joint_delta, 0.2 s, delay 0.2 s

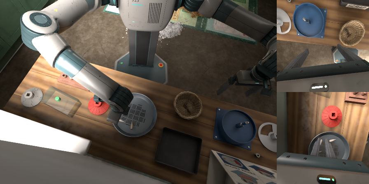R joints 110 19 -118 89 -71 79 -10, 634 -122 85, -6 -16 -99, -95 31 1, 21. L joints 72 65 -49 110 91 -115 43, 521 433 158, 0 0 -100, 0 -100 0, 128. Torso joints 605. Base. Camera 847 -25 851, -40 1 -91, -4 100 2

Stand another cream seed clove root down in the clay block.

R451374458346523601520500 L500500500501501500502500 B500500500
